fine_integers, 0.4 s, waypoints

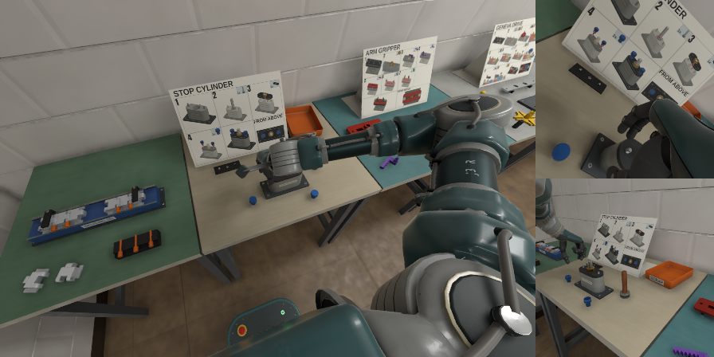R 489 -158 128, -1 -1 -100, 100 -1 -1, 44, tips 15 17 124, 24 76 125, 6 76 125, -10 40 66, -22 39 59. Base. Head -20 55. Camera 121 -29 671, 54 -19 -82, -34 -94 0
48939,-15808,12770,22268,22114,-193,4421,1528,1714,12422,2422,7640,12537,618,7630,12521,-1011,3989,6581,-2154,3870,5925,0,0,0,-3502,9583

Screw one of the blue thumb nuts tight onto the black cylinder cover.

47526,-10827,7611,11550,29252,-120,4428,1533,1723,12423,2421,7644,12535,616,7647,12514,-1018,3989,6579,-2128,3859,5919,-4,-6,0,-3500,9583
